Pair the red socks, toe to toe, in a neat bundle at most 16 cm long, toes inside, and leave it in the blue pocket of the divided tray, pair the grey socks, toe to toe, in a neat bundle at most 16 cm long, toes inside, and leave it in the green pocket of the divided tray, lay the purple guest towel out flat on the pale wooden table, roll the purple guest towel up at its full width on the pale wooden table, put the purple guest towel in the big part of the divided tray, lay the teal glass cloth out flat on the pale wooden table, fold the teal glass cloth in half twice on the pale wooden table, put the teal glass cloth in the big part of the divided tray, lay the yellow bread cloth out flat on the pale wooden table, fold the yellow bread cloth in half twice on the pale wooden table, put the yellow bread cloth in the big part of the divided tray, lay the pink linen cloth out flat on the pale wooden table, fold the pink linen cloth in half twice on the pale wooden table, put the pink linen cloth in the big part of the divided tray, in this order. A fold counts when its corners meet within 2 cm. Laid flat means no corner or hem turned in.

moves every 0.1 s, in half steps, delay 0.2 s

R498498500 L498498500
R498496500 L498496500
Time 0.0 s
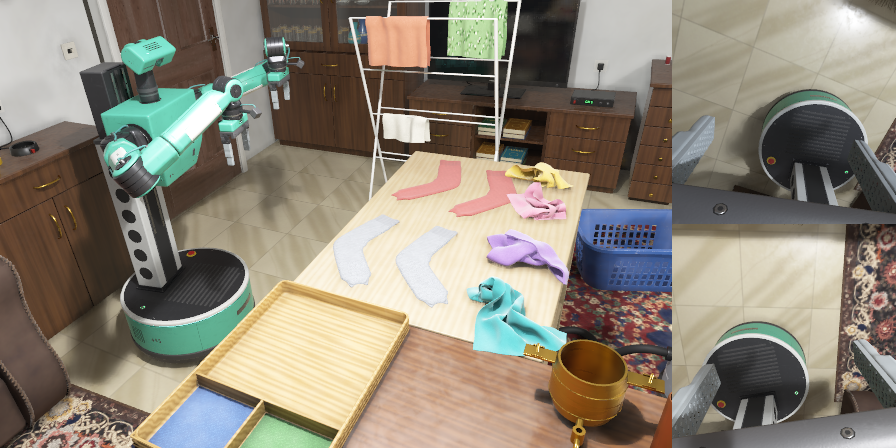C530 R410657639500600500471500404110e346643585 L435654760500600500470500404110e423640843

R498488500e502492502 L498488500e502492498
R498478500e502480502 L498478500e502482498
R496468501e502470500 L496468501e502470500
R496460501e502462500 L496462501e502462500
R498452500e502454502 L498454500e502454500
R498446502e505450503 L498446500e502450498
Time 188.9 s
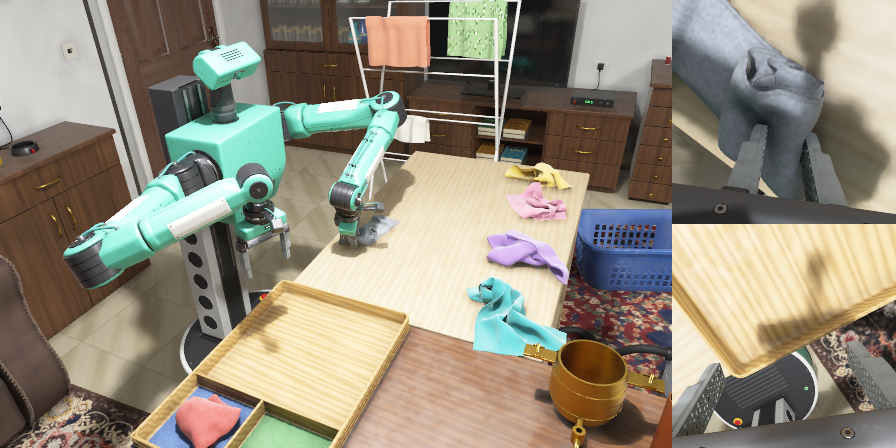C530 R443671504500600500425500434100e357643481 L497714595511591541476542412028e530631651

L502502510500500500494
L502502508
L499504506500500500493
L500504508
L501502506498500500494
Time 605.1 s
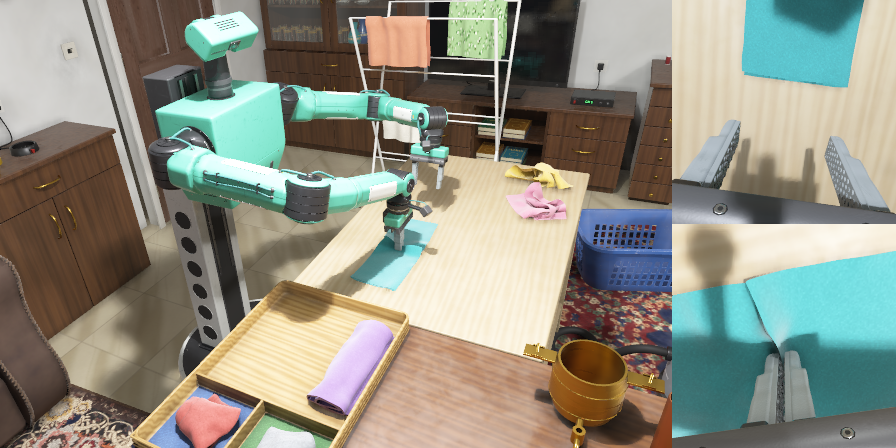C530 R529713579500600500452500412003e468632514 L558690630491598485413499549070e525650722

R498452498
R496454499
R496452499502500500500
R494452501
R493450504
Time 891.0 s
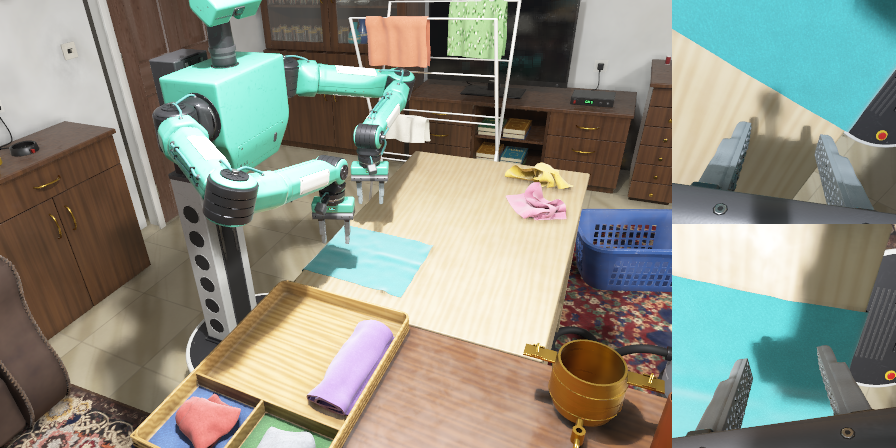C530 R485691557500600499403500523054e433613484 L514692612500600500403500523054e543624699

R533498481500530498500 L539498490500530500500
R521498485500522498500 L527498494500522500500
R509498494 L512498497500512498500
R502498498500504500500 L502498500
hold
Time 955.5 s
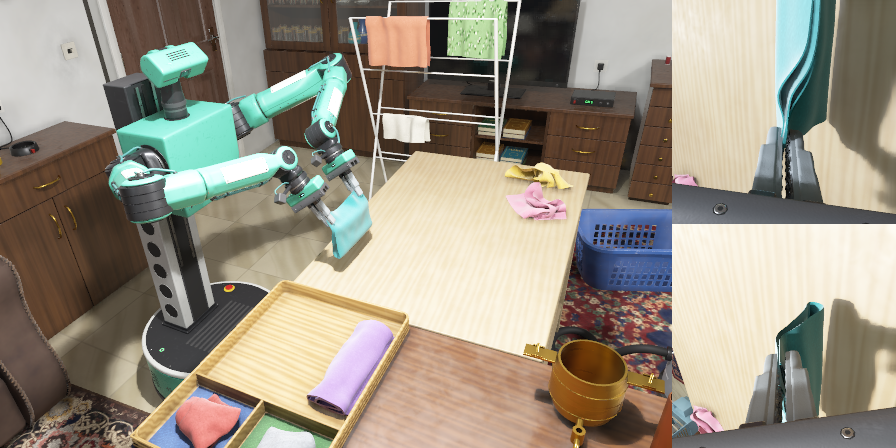C530 R483677560554582482421557525004e381623514 L505677599545582463437558552004e489612709

R516482490 L516480490
R505494497
hold
hold
hold
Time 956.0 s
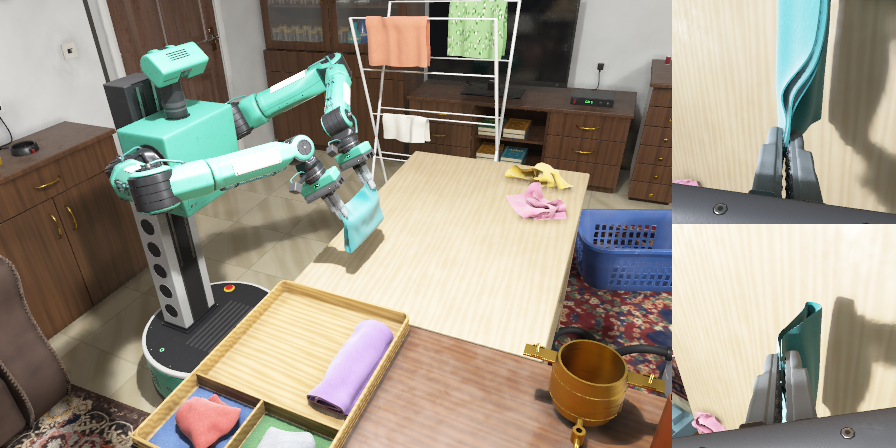C530 R489671556550585484419553526004e383621516 L511671595541585467434552554004e488611706

hold
hold
hold
hold
hold
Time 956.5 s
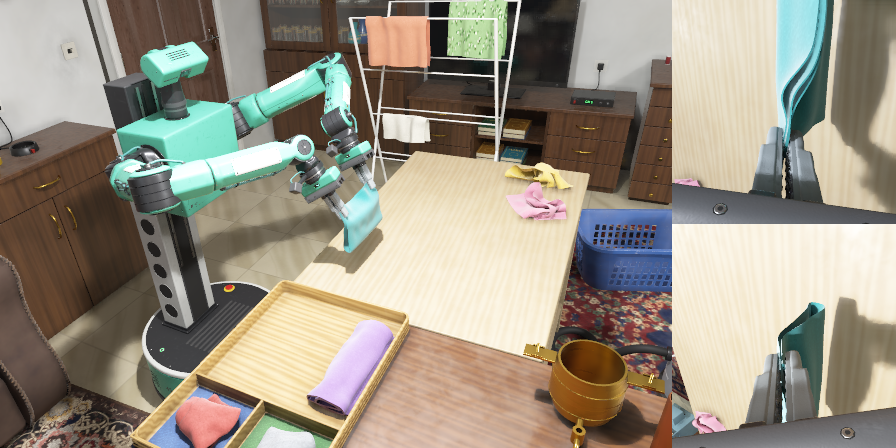C530 R489671556550585484419553526004e383621516 L511671596541585467434552554004e488611706

hold
hold
hold
B500499500
B500494500
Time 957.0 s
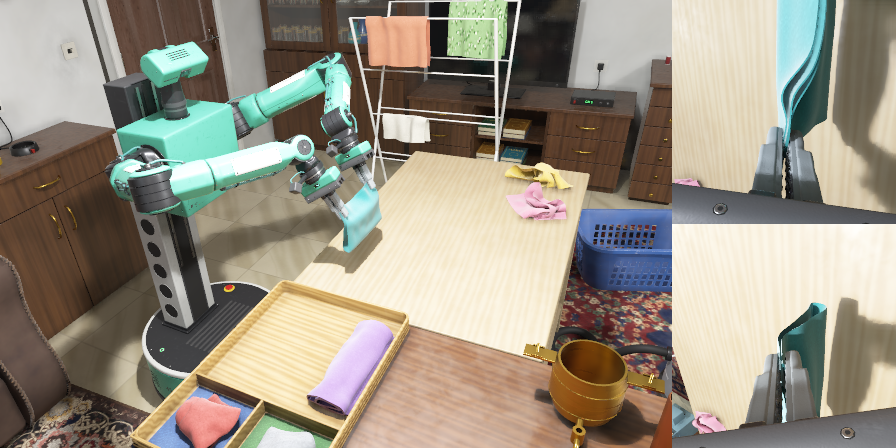C530 R489671556550585484419553526004e383621516 L511671596541585467434552554004e488611706

B500486500
B500476500
R495498495500500500500 B500467500
B500459500
B501453500
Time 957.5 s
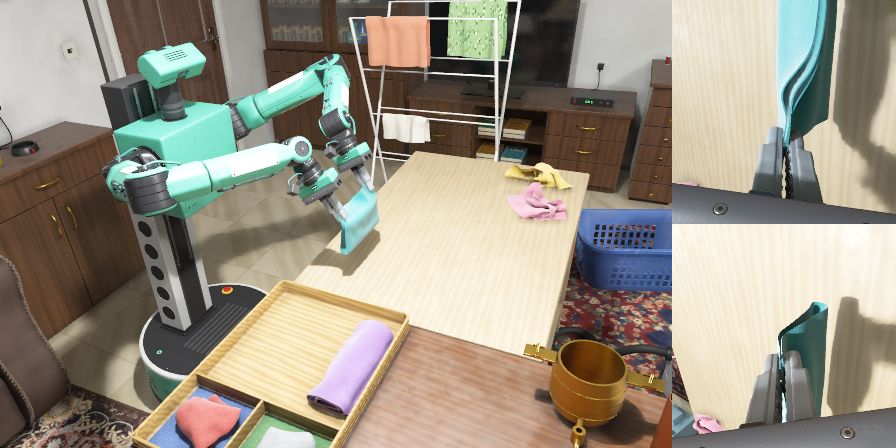C530 R486671551550585483419553525004e379621508 L508671590540585467434553554004e484611698

B501446500
B501440500
B501434500
B500428498
B501425501
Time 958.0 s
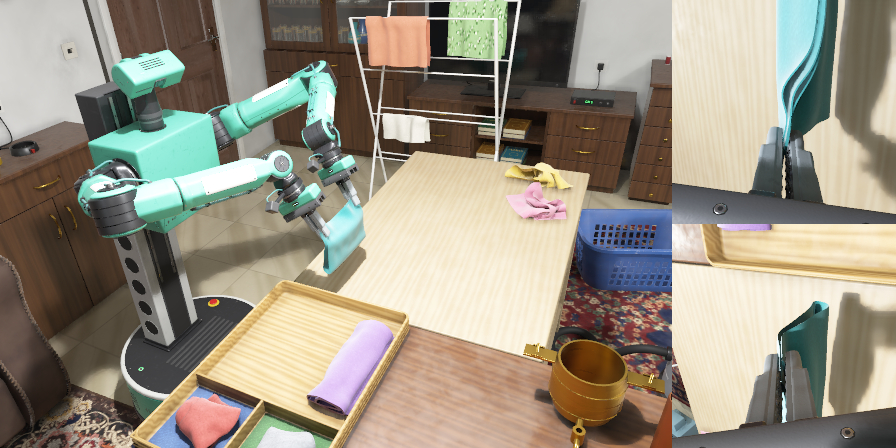C530 R474670529550585483419553525004e365622483 L496670568541585466434553554004e471611672

L479500468504500499500 B502425500
B501425499
B500428500
B500431501
B501433501
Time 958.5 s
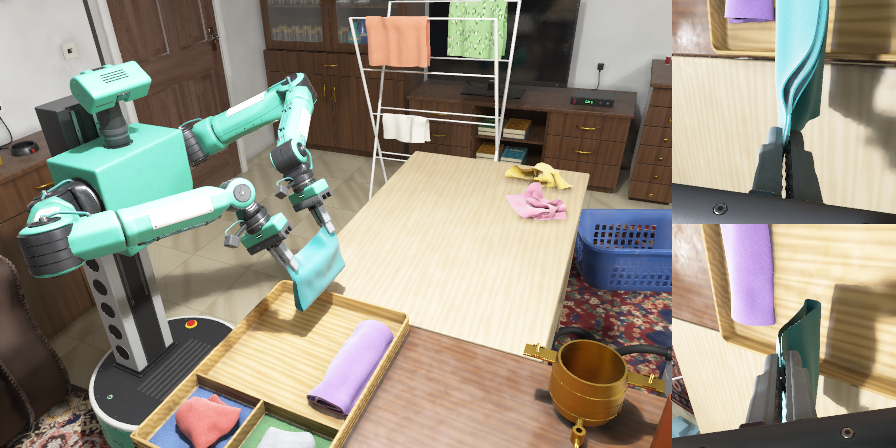C530 R454671492550585483419553526004e344622447 L476671531541585467434552554004e452610635

B501436500
B501439500
B500446500
B500452500
B500458498
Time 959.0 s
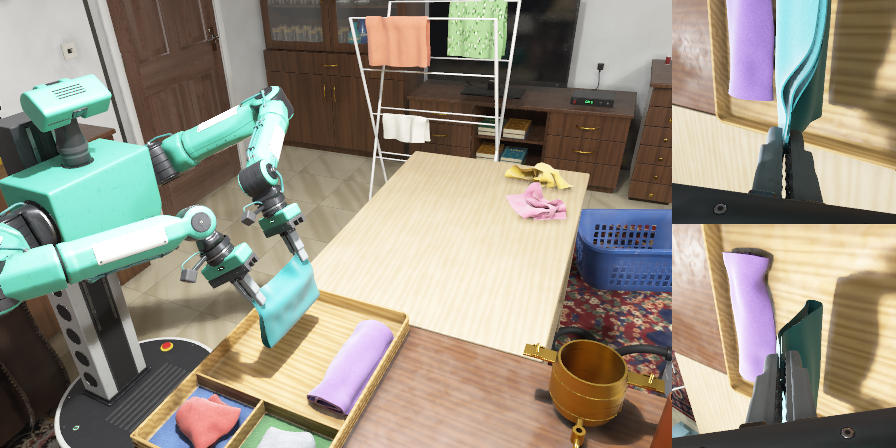C530 R439671463550585484419553526004e330622419 L461671502540585467434552554004e436610608

B501464498
B502473501
B501485501
hold
hold
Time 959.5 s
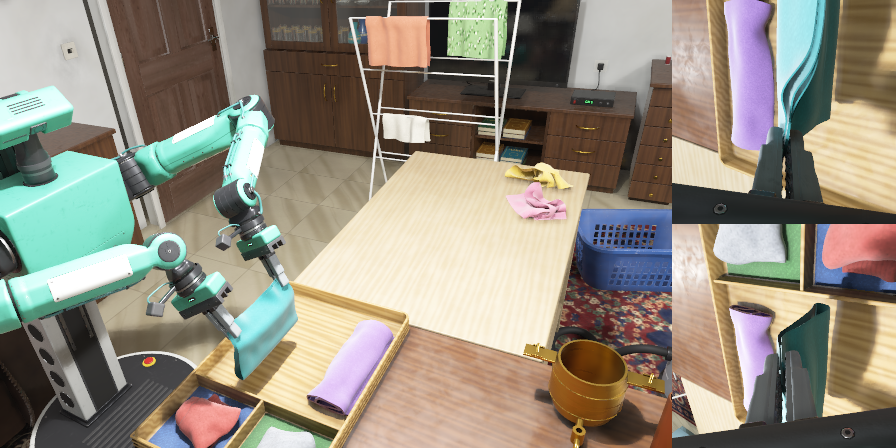C530 R431672446550585484419553526004e325622406 L453672485540586467434552554004e429612596

hold
hold
hold
hold
hold
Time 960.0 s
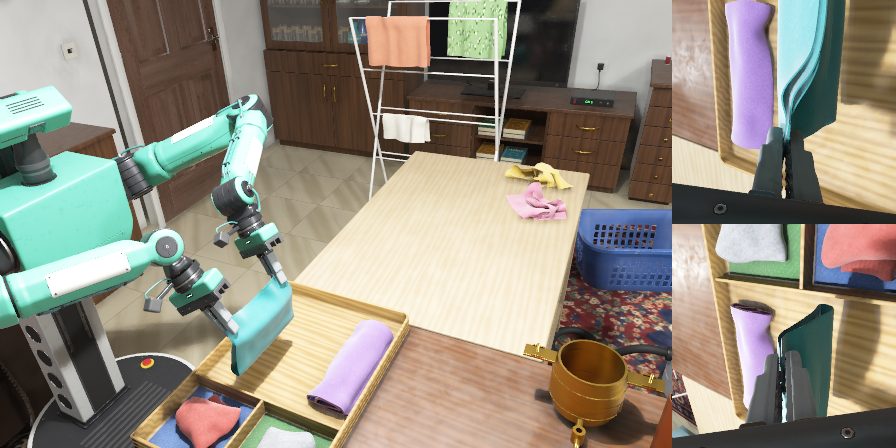C530 R430671447550585483419553525004e324622407 L453671486540585467434552554004e429611596

hold
R498502500
hold
hold
hold
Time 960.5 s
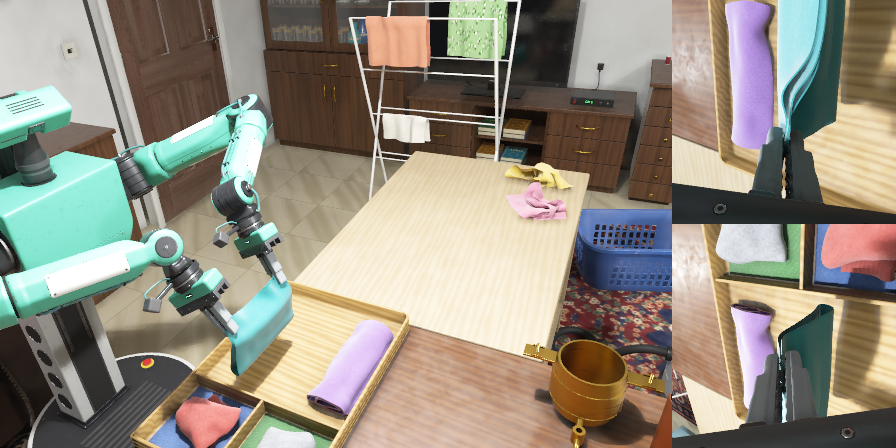C530 R430671447550585483419553525004e324622407 L452671486540585467434552554004e429611597

hold
hold
hold
hold
hold
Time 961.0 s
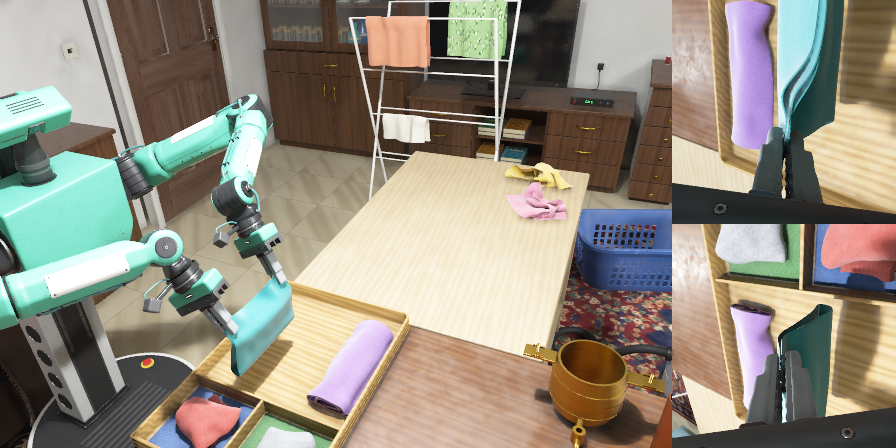C530 R430671447550585483419553525004e324622406 L452671486540585467434552554004e429611597

hold
hold
hold
hold
hold
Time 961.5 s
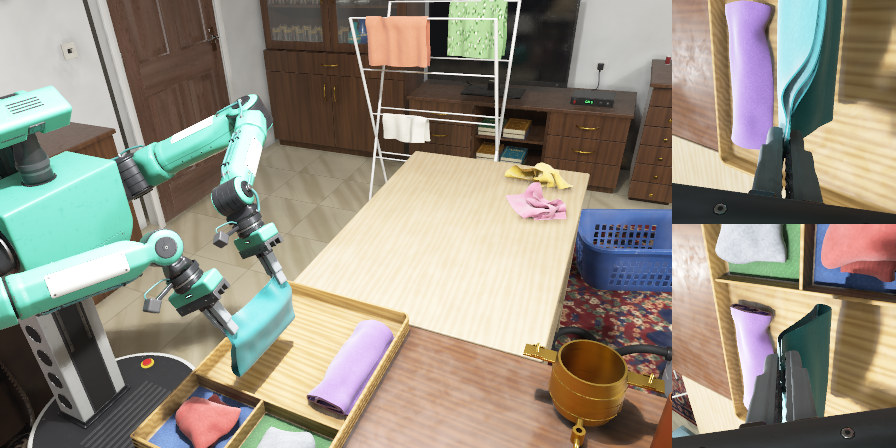C530 R430671447550585483419553525004e324622406 L452671486540585467434552554004e429611597

hold
hold
hold
R500500502 L500502502
R513504503 L513504503
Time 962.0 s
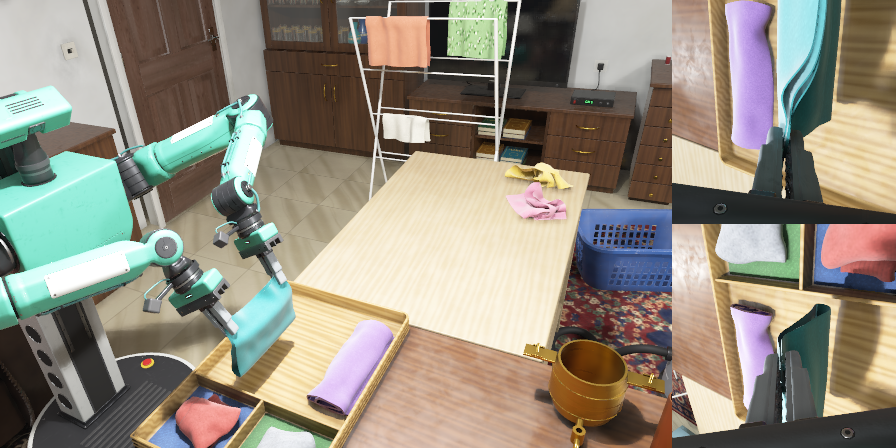C530 R430671447550585483419553525004e324622406 L452671486540585467434552554004e429611597

R528508506 L528508506
R542516507 L541518508
R548524506 L546526506500500498500
R542534497500500498500 L542532497
R532540489499500496500 L531536491497500497500
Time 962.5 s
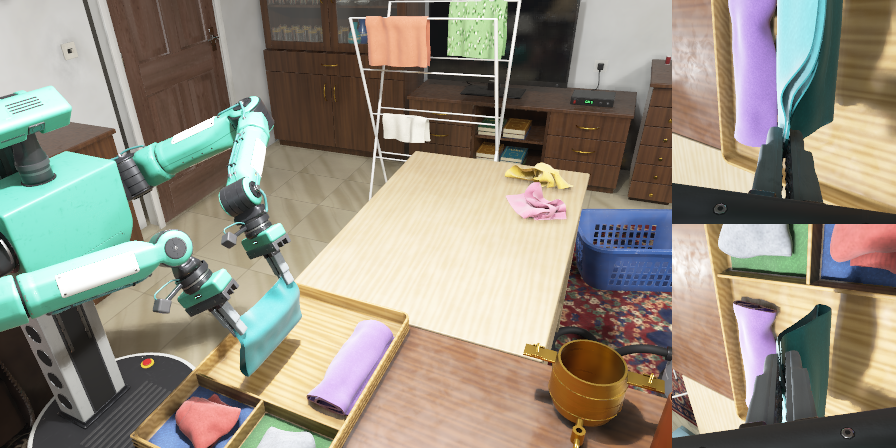C530 R437673448550585483419553525004e331624410 L459673487540585467434552554004e431615597

R522544487 L518544488497500497500e507520484
R512548491499500496500 L509546492497500497500e505516487
R498544500499500494500 L496542501497500497500
R485540507498500492500 L485538507495500495500
R474536514496500491500 L476536513494500493500
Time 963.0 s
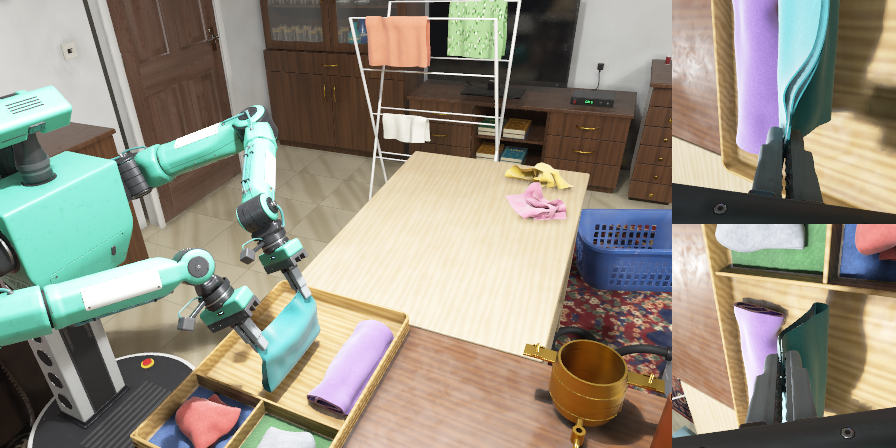C530 R444684446552584483420555525004e334630410 L465684485542584465435555553004e432620595

R467538517496500491500 L471538516494500493500
R463540518498500490500 L465540518494500491500
R461544521498500490500 L461542521494500491500
R461546521496500491500 L460542523494500493500
R462546524496500491500e492518493 L460542523494500493500e505518513
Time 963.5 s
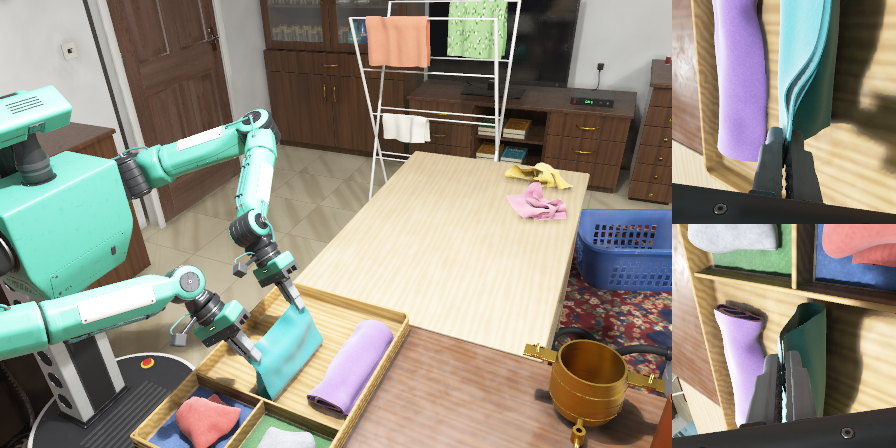C530 R437694450559579481425562524004e330635407 L459693489548579461439562550004e434624599

R462544522498500490500 L462542522494500493500e504520509
R461542521498500492500 L461542521494500493500e506524509
R461538519498500492500 L461540521495500495500e506526509
R463532520497500495500 L462536522495500495500e504522509
R465528518497500497500 L466530522497500495500
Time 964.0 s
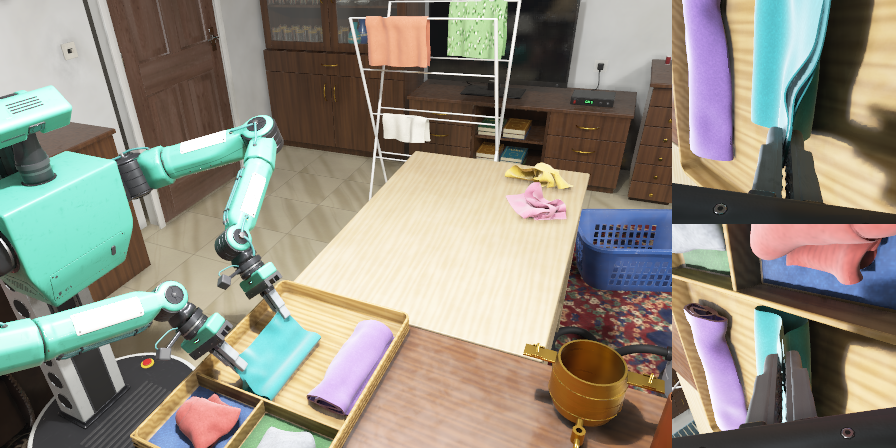C530 R428705455565573479431568522004e328641404 L449704494553573457443568546004e435631603

R472518514499500496500 L473522516
R482514510 L483516508
R489510504 L491510504
hold
R496502501
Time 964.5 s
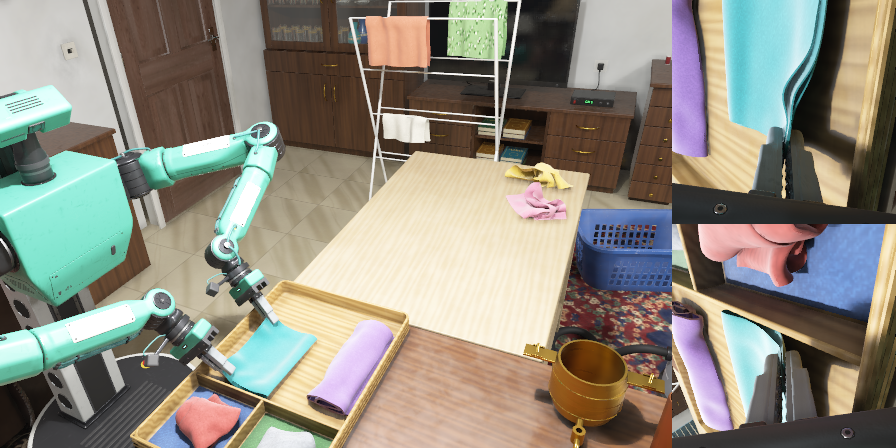C530 R421710459568570478433571521004e327645403 L443710498555571456445570545004e436634604

hold
hold
hold
R498502500
L498502500
R498504500
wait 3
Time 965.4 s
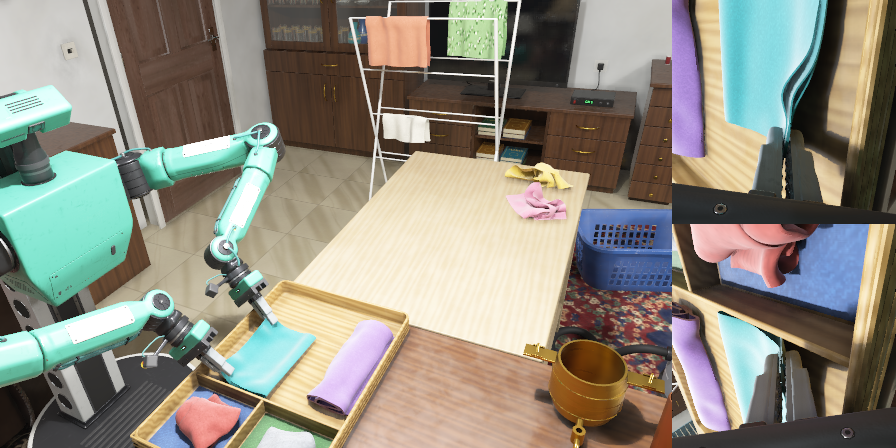C530 R420711459567571478433571521004e326645403 L442710498555571456445570545004e436635604

R502498500500500500505 L502500500498500498514
R504494499500500500513 L502498498498500500513
R498490502501502506500 L498494502503500503500
R487490507503500512500 L490490508508500509500
R475486509506500517500 L481486514511500514500
